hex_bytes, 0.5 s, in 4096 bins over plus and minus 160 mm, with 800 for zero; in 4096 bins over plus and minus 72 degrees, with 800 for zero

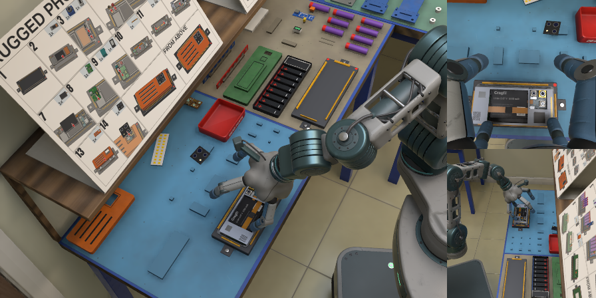R -25 978 595, -46 85 25, 87 37 34, 133, tips 0 -76 157, 76 0 158, 0 76 158, -84 0 156. Base. Camera 1061, -6 81 58, 100 8 0

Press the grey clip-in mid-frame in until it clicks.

7D97CC7EC8008008002B2800800800800800800800800800817800803800800800
